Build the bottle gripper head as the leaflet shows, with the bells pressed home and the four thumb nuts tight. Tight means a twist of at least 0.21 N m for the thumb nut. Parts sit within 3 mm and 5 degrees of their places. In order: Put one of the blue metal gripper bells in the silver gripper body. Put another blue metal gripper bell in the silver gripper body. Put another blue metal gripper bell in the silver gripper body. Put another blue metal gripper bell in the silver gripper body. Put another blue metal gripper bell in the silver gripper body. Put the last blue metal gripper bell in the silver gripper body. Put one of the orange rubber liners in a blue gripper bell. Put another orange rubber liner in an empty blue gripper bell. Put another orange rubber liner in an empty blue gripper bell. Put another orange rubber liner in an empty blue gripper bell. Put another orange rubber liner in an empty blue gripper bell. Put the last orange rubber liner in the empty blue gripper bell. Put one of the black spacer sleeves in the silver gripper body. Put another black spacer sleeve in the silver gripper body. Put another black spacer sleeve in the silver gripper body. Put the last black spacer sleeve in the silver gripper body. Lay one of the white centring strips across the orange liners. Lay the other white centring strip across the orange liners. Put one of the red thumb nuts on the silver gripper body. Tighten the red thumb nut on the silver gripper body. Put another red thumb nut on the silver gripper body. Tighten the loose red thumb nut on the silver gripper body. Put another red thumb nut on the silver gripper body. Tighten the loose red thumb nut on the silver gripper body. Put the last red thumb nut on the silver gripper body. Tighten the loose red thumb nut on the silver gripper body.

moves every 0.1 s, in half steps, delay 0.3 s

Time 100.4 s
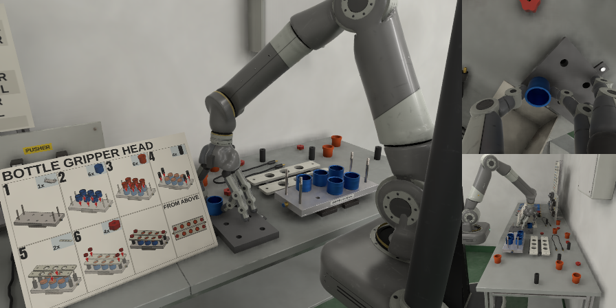C521 R486612464486599493591510459039t500467675i530602673m500529678r470601674e565488426

R506460502i500496502
R512446504
R518434506
R528430504
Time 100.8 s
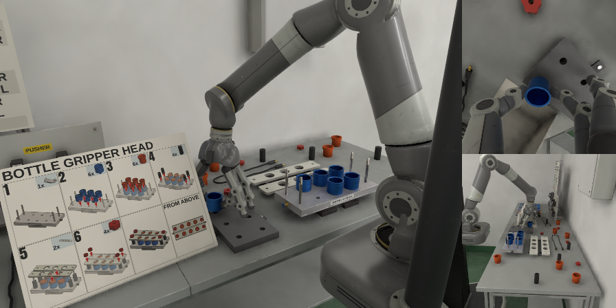C521 R486607465486599493591510459039t500467675i530596675m500529678r470599675e567487424

R542432497
R559442493
R574452489
R585460488
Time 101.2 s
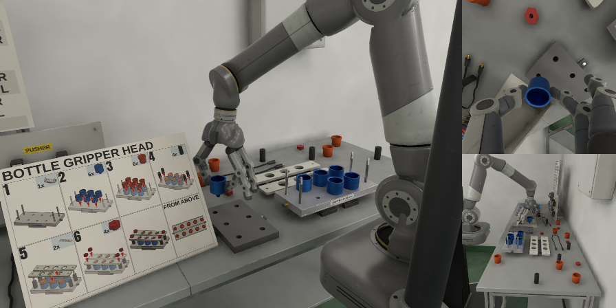C521 R491592465486599493591510459039t500467675i530594677m500529678r470599675e575484415

R589464486
R589468490
R587474499
R587482512500498497500
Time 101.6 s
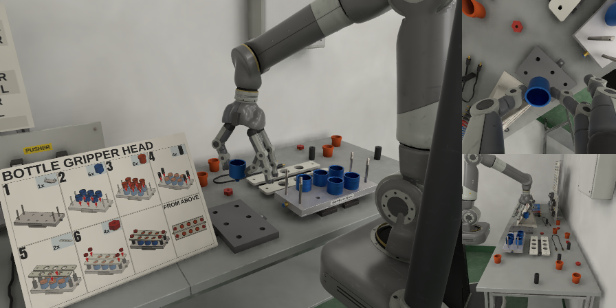C521 R507582463485599493591511459039t500467675i530594677m500529678r470599675e586481401

R587488522500496497500
R588492530498494499500
R589498539498494499500
R586506539500494497500
